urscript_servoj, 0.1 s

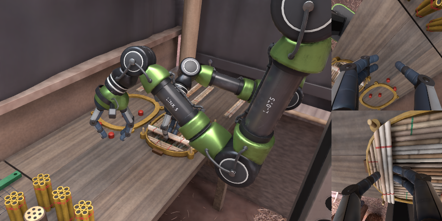R joints -17 -6 110 47 -82 115, 415 -7 48, 2 20 -98, -9 -98 -20, 26, tips 0 -22 145, 12 21 146, -12 21 146. L joints -5 3 125 -22 -93 -152, 493 224 168, 0 0 -100, 87 50 0, 36, tips 0 27 145, 12 -26 147, -12 -26 146. Torso joints 645. Base. Camera 91 787 675, 34 -78 -53, -90 -43 5
servoj([-0.3017, -0.1077, 1.9157, 0.8174, -1.4279, 2.0013]) # right
rq_move(203) # right
set_thumb([0.000, -0.022, 0.145]) # right
set_index([0.012, 0.021, 0.146]) # right
set_middle([-0.012, 0.021, 0.146]) # right
servoj([-0.0930, 0.0472, 2.1745, -0.3805, -1.6154, -2.6611]) # left
rq_move(182) # left
set_thumb([0.000, 0.027, 0.145]) # left
set_index([0.012, -0.026, 0.147]) # left
set_middle([-0.012, -0.026, 0.146]) # left
set_torso([0.645])
set_base([0.000, 0.000, 0.0000])

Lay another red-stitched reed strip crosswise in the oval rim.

servoj([-0.3000, -0.1149, 1.9085, 0.8220, -1.4149, 1.9882]) # right
rq_move(233) # right
set_thumb([0.000, -0.019, 0.145]) # right
set_index([0.012, 0.019, 0.146]) # right
set_middle([-0.012, 0.019, 0.146]) # right
set_thumb([0.000, 0.026, 0.145]) # left
set_middle([-0.012, -0.027, 0.147]) # left
